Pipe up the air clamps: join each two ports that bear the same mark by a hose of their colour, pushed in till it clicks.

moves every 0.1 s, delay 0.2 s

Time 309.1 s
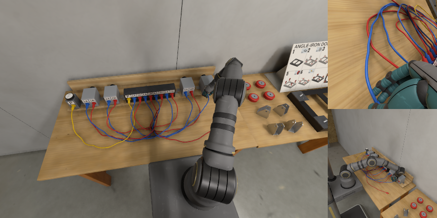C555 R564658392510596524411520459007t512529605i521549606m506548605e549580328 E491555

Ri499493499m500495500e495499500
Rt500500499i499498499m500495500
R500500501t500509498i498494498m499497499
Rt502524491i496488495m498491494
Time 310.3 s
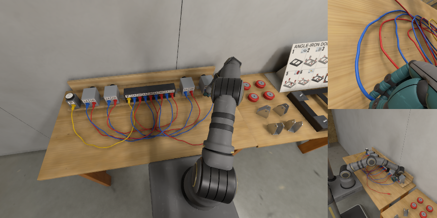C555 R564657393508595530418524448000t514533604i521542605m506545606e548581329 E491555

R497500515
Ri493481490
R499501510501501500500
Ri493480490m496478487
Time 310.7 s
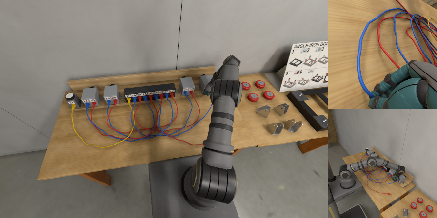C555 R564657395508595530418523448000t516535603i521543605m507546606e548584331 E491555

hold
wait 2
R499500503t502532480i493481490m496479487
R500500497500500500500t500519490i496491495m497488493
R499499496t497498499i499506499m499502498
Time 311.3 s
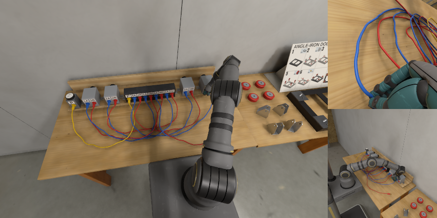C555 R564657395508595530417523449000t516535603i521543606m507546606e548584331 E491555

R498499496t497488501i500514500m500511499
R497497497t498487501i500512499m501512500
R498494497t498488501i500509499
R500489498t499495500i500503500m500503500
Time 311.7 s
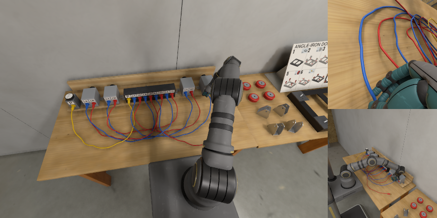C555 R563657393508595530418523448016t513526604i520555605m505554605e547580328 E491555

R501482497499502500500t500499500i500500501
R502478491499509501500t500501500m500499500
R503478484498517502500
R505483476497526503500t500501500
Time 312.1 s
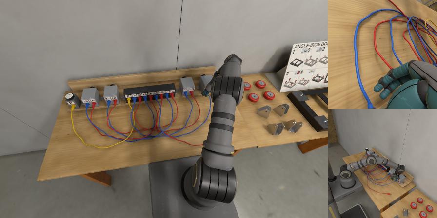C555 R563652392509595529416523451024t513521604i520558606m505557605e547577327 E491555

R505488472496531505500
R506493470496534505500
R506496469497534506500
R507497469497534506500
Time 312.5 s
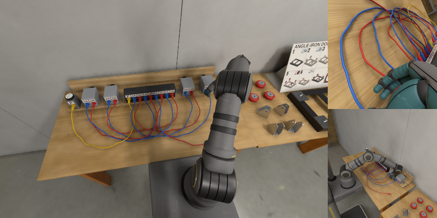C555 R565647383513597522403517481023t513522604i520557606m505557605e545566320 E491555

R507498469498534506500
R507498469498534506500
R507499469499534506500
R507499469500534506500
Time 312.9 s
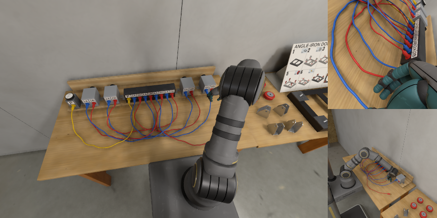C555 R567647372514598513403510521023t513522604i520557606m505557605e544557312 E491555

R507499468501535506500
R506498468501534506500
R507498468502534506500
R507498469502531506500
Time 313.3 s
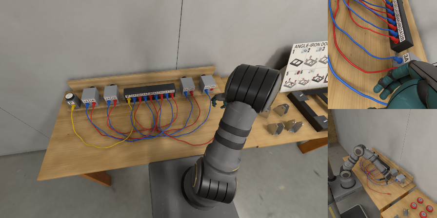C555 R570646360511599509420503559023t513522604i520557606m505557605e543549302 E491555

R507499471502528505500
R504499480501518503500
R502500490500509501500
hold
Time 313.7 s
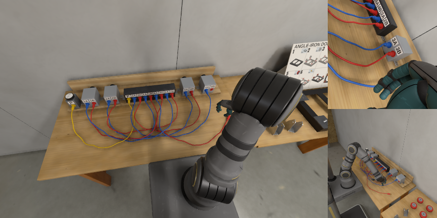C555 R572646350508599509444497583023t513522604i520557606m505557605e542544292 E491555

hold
hold
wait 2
R500500501
R500500502
